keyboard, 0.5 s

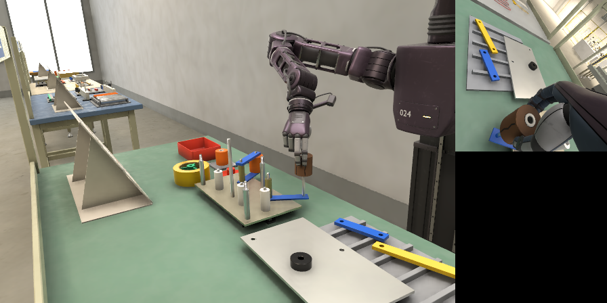R 168 310 882, -1 100 0, -30 0 -95, 37, tips 13 14 105, 20 64 105, 5 62 105, -8 33 50, -18 33 45. Base. Camera 445, -2 30 95, 100 7 0

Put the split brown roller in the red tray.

> a44 r29 w67 e15 x15 thumb 0 3 -2 index 0 -2 -1 middle 0 -2 -1 ring 0 1 -2 little 0 1 -1
